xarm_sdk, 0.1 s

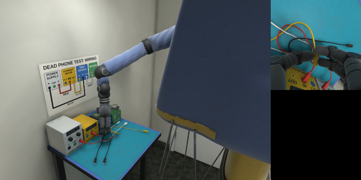R 553 13 65, -22 20 -96, -61 73 29, 4, tips 0 -16 158, 15 7 161, -15 15 160. Camera -67 614 660, 53 -77 -35, -82 -57 1
arm.set_servo_cartesian([552.8, 12.9, 64.6, 162.9, -2.2, -139.4])
arm.set_gripper_position(24)
arm.move_thumb(0.0, -15.9, 158.4)
arm.move_index(15.2, 6.9, 160.5)
arm.move_middle(-15.2, 14.8, 160.4)

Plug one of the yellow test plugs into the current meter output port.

arm.set_servo_cartesian([563.1, 13.9, 61.5, 162.2, -2.0, -147.3])
arm.set_gripper_position(0)
arm.move_thumb(0.0, -12.2, 156.8)
arm.move_index(15.2, 4.2, 159.6)
arm.move_middle(-15.2, 11.2, 158.7)
